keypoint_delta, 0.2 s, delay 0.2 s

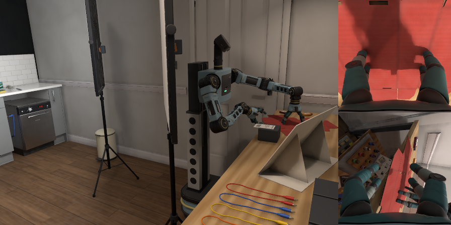R 667 547 1859, 80 47 38, 42 -88 20, 63, tips 19 -40 131, 19 40 131, -19 40 131, -19 -40 131. L 855 557 1743, 0 100 0, 99 0 -14, 112, tips 19 67 131, 19 -66 132, -19 -66 131, -19 67 131. Base. Camera 1392, -1 25 97, 100 4 0

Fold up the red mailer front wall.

R526492501498505499502497501t500500500i500500500m500500500r500500500 L499505501501500500501501499t500497501i500499500m500501500r500497501 B500500500
